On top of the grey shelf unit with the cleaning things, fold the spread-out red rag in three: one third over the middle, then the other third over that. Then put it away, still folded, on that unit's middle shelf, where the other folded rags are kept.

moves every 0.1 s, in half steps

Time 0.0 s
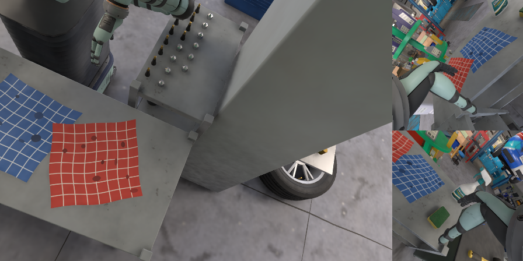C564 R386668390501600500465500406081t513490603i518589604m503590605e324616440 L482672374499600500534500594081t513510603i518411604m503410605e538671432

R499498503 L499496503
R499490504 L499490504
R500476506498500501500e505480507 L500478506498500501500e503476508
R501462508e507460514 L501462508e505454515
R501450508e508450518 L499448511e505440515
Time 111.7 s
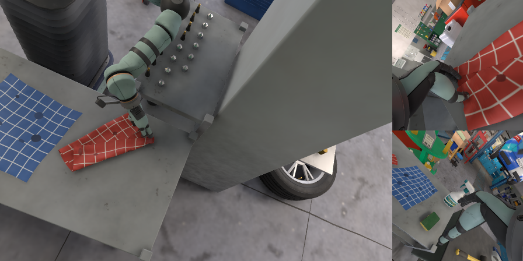C564 R386640391501600501465501406081t513490603i518589604m503590605e329586449 L513717332508600498430507571036t512484604i518436605m503436605e530655413

L504504499504500505500t501517499i500486500m500487500
L506504498t501525498i500484500m500484500
L504502499t502529496i500482500m500482500
L504502499500498500500t502526494i500486499m500486500
L503500497t502517494m500491500
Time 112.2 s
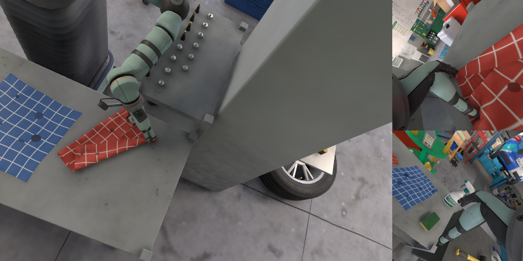C564 R386640390501600501465501406081t513490603i518589604m503590605e329586449 L515718331505600501429503571081t514518600i518412604m503413605e530656412

L503498497500500500500t501509495m500495500
L504498499t499496502m500497500
L504498499t498489505
L504498499t499489505
L504498499t499493503
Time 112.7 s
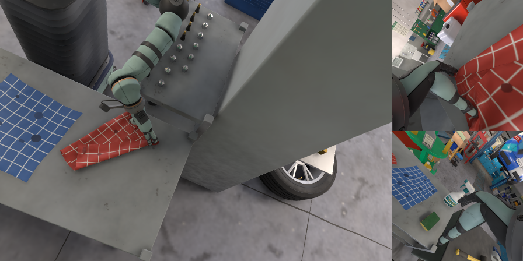C564 R386640391501600500465501406081t513490603i518589604m503590605e329586449 L516718330505600501430503571081t513514602i518410604m503409605e530656412

L504498499501500502500t500495502
L503498497t500495502
L503498497
L504498499t500496501m501500500
L504500499m501501500
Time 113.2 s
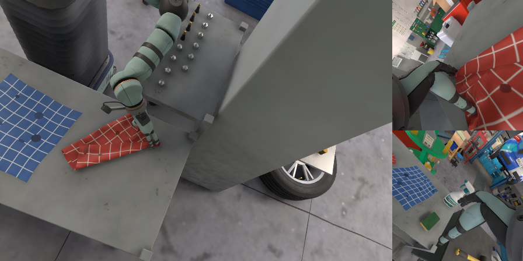C564 R386640390501600501465501406081t513490603i518589604m503590605e329586449 L517718328505600501430502571081t512510603i518410604m504409605e529657412

L504500499t501497501
L504498499m500501500
L504500499
L504500499
hold
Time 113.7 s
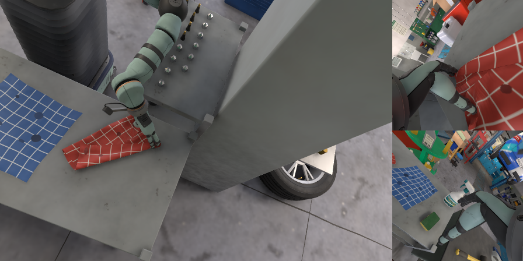C564 R386640391501600501465501406081t513490603i518589604m503590605e329586449 L518718328504600501430502571081t512510603i518410604m504410605e529657411

hold
hold
L500494500m499500500
L500486500
L503476497
L506466494t500501500
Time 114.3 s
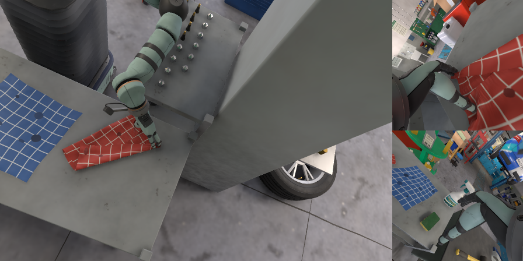C564 R386640390500600501465501406081t513490603i518589604m503590605e329586449 L519715326505600501430502571081t513508604i518410604m503410605e529656411

L512464492t500502499
L516470490
L513480494
hold
hold
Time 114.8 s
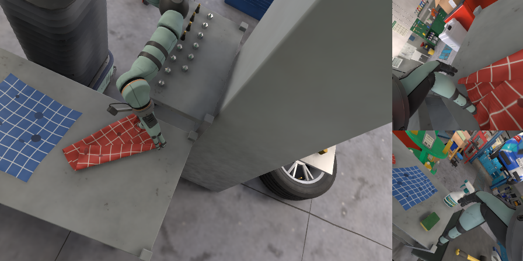C564 R386640390501600501465501406081t513490603i518589604m503590605e328586449 L522710324505600501430502571081t513510603i518410604m503410605e529654411

hold
L504496499500508500500t500496501i500503501m500503500
L510496492500514500500t500490501i500508501m500509500
L514498491500516500500t500487501i500511501m500512500
L514500491500518500500i500512500m500512500
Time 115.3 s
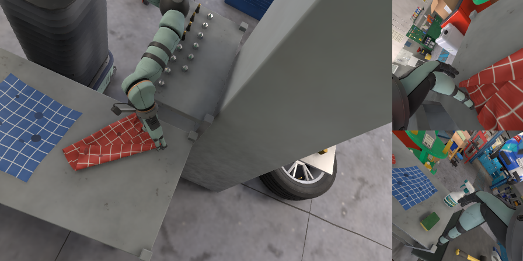C564 R386640390501600501465501406081t513490603i518589604m503590605e328586449 L524710322505600501437502578068t513501604i518420605m503420605e529654411

L513500489500518500500t500492501i500511500m500512500
L511498490498518501500i500512500m500512500
L510498492498518501500t499498498i500512500m500512500
L511500494500516500500t499494499i500510500m500507500
L507502495500516500500t500491500i500505500m500505500
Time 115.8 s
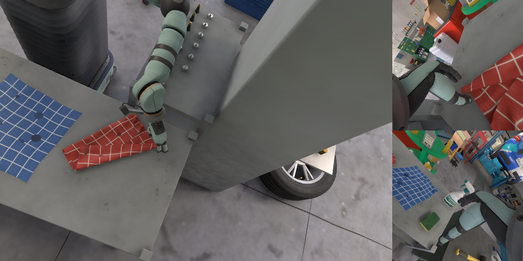C564 R386640390501600501465501406081t513490603i518589604m503590605e328586449 L527711319504600500451502587042t512491605i518437605m503436605e530654412

L507504495498516501500t500490500i500503500m500503500
L508506497498510501500t500498500i500504500
L508506499t500499500i500501500
L506506500499500498500t500499500
L504508501t500494499i500502499m500502500
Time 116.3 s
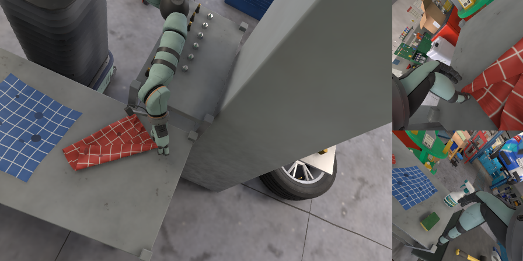C564 R386640390501600501465501406081t513490603i518589604m503590605e328586449 L530714318504600499456503590034t513485605i518440605m503438605e530656412

L503508503t500497500i500499500m500501500
L501506504t500498500
L498506507
L498506507
L498504505
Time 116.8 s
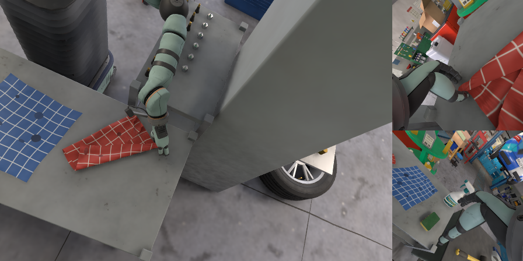C564 R386640390501600501465501406081t513490603i518589604m503590605e328586449 L530717318505600499456503590031t513483605i518439605m503439605e530658412

L498502505
hold
hold
hold
L499500504500500506500t500495500i500505500m500505500
L498500507500500513500
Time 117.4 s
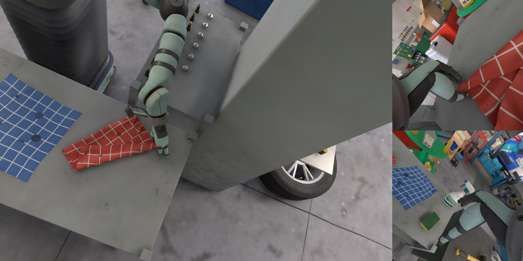C564 R386640390501600501465501406081t513490603i518589604m503590605e329586449 L530717319503600499456502590028t512481604i518440605m503440605e530658413

L498500507501500510500i500506500m500505500
L498500505t501495500i500506500m500505500
L498500505i500506500m500505500
L496500508t500496500i500507500m500505500
L497500510t500496500i500507499m500505500
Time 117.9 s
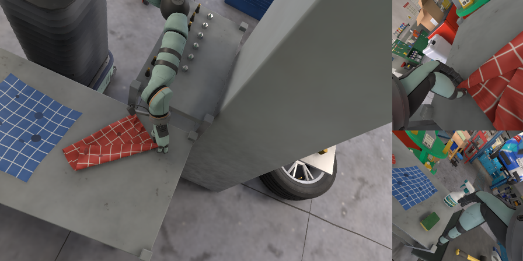C564 R386640390501600501465501406081t513490603i518589604m503590605e329586449 L529717320498600500456500590014t513474605i518447606m503449605e530657413

L497500510t500496500i500507499m500505500
L494500508t500495500i500507500m500505500
L494498508t500496500i500505500m500505500
L496498508t500496500i500506499m500505500
Lt500495500i500507498m500505500
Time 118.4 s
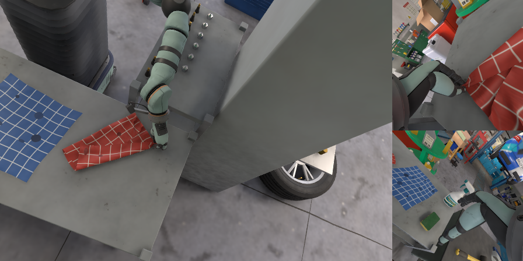C564 R386640390501600501465501406081t513490603i518589604m503590605e329586449 L528717321498600500456499590001t513469605i518455606m503456605e531656414

Lt500495500m500506500
L499496504t500499499
L499492504t500494498i499504499m501503499
L498488505t501488496i499507497m501504497
L496480508t501483495i498509497m501504497
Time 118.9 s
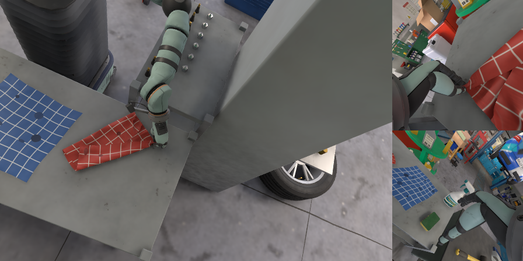C564 R386640390501600501465501406081t513490603i518589604m503590605e329586449 L528716321498600500456499590000t512469605i518457606m503459606e531655415

L495474510t502483494i499510496m500505497
L494470513
L494470513
hold
L498492505t501483495
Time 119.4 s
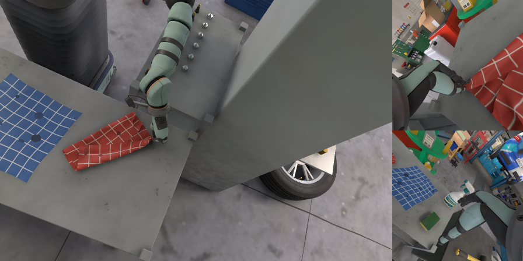C564 R386640391501600501465501406081t513490603i518589604m503590605e328586449 L527711324498600500456499590000t513468605i520457606m503460605e533650416

hold
hold
Lt501483494i496512495m501506498
hold
Lt502483494
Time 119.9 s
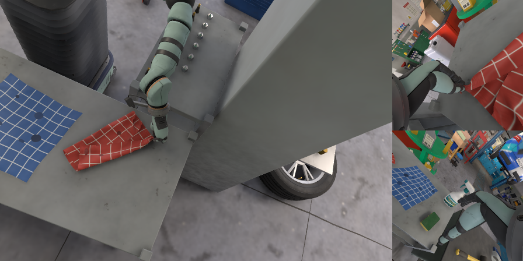C564 R386640390501600501465501406081t513490603i518589604m503590605e328586449 L527711324498600500456499590000t511466605i516456606m502460606e533650416

Lm502506497
hold
hold
hold
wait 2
L494482508504498501500
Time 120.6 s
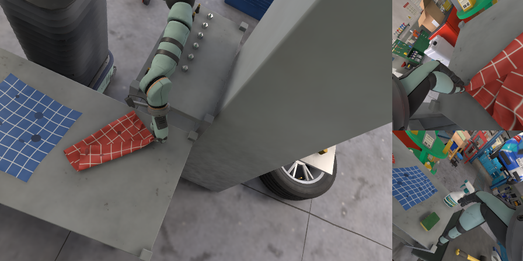C564 R386640390501600501465501406081t513490603i518589604m503590605e328586449 L527711324498600500456499590000t510467605i515456606m503460606e533650416

L488468515510496503500
L485462518510496503500
L482462517512496504500
L482460515515494507500
L482462515518492509500
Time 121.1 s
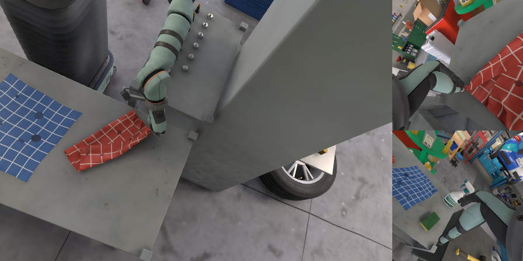C564 R386640391501600501465501406081t513490603i518589604m503590605e328586449 L523702327494599511453488587000t510467605i515456606m503460606e532644416

L482464515518492511500
L482468515518492511500
L482474517518492511500
L482478517519492512500
L484482516519492512500
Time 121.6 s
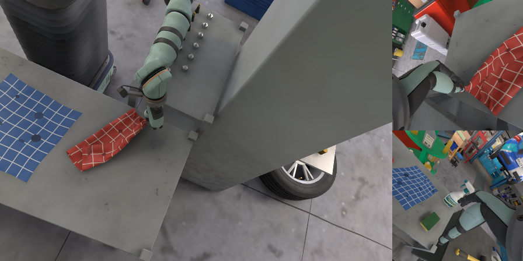C564 R386640390501600501465501406081t513490603i518589604m503590605e328586449 L518695331482595527449467579000t510467605i515456606m503460606e530644412

L486486513519494512500
L491492510
hold
hold
L499496504500498500500
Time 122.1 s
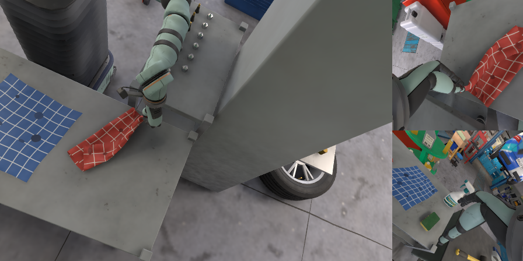C564 R386640390501600501465501406081t513490603i518589604m503590605e328586449 L516693333476591535449458575000t510467605i515456606m503460606e528644410

hold
L498504507503498501500
L497514510503496503500
L496516512503494503500
L496516512503492501500
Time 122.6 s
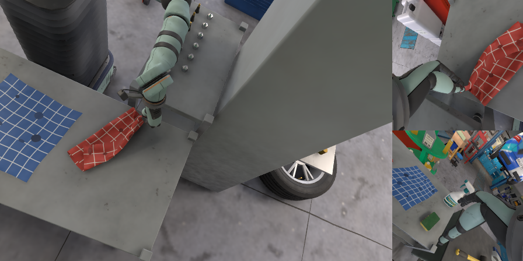C564 R386640390501600501465501406081t513490603i518589604m503590605e328586449 L515697335473589536446455572000t510467605i515456606m503460606e529645410

L496514512503492501500
L494516515503494503500
L494516515503494503500
L496514514503494503500
L494514515503494503500
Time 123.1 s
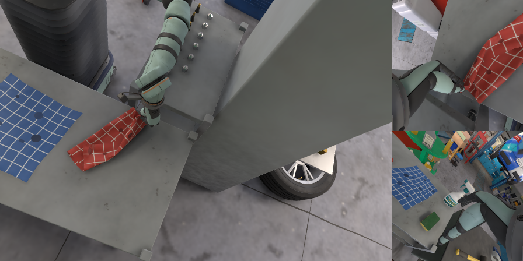C564 R386640390501600501465501406081t513490603i518589604m503590605e328586449 L514702338468587537443452567000t510467605i515456606m503460606e529646411

L494514513503494503500
L496506508
hold
L499496504
hold
